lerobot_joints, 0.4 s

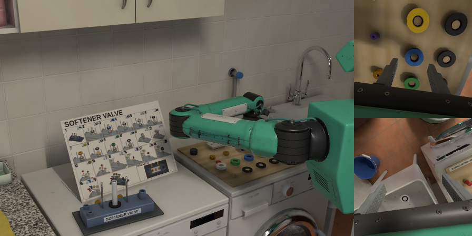R joints 82 66 -61 122 99 -110 56, 460 -333 216, 0 0 -100, 0 100 0, 110. L joints 83 41 -87 109 -96 90 -9, 545 163 65, 1 -1 -100, -97 -22 0, 58. Torso joints 601. Base. Camera -1030 911 869, 90 -25 -37, -26 -97 2
{"right_j1.pos": 81.9, "right_j2.pos": 66.3, "right_j3.pos": -60.9, "right_j4.pos": 121.6, "right_j5.pos": 98.8, "right_j6.pos": -110.0, "right_j7.pos": 56.0, "right_grip.pos": 100, "left_j1.pos": 83.1, "left_j2.pos": 41.5, "left_j3.pos": -86.9, "left_j4.pos": 109.3, "left_j5.pos": -95.7, "left_j6.pos": 89.7, "left_j7.pos": -9.3, "left_grip.pos": 53, "t1.pos": 601.3, "forward.pos": 0.0, "left.pos": 0.0, "turn_left.pos": 0.0}

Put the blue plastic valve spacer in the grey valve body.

{"right_j1.pos": 81.9, "right_j2.pos": 66.3, "right_j3.pos": -60.9, "right_j4.pos": 121.6, "right_j5.pos": 98.8, "right_j6.pos": -110.0, "right_j7.pos": 56.0, "right_grip.pos": 100, "left_j1.pos": 80.6, "left_j2.pos": 40.8, "left_j3.pos": -88.2, "left_j4.pos": 108.7, "left_j5.pos": -98.4, "left_j6.pos": 87.6, "left_j7.pos": -9.1, "left_grip.pos": 53, "t1.pos": 601.4, "forward.pos": 0.0, "left.pos": 0.0, "turn_left.pos": 0.0}
